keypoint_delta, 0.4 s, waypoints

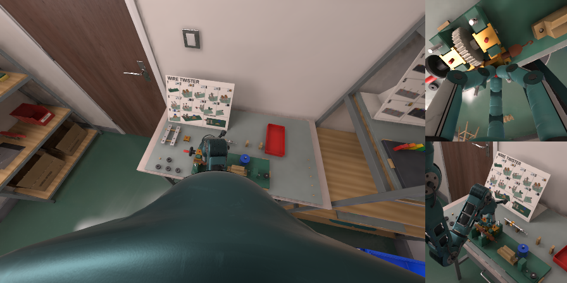R -9 666 292, 0 100 0, 33 0 -95, 2, tips 0 -9 152, 8 5 151, -8 4 151. Base. Camera 817, 0 87 50, 100 0 0

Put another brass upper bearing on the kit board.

R416497640499499495499499505t500511494i486492491m514492491 B500500500
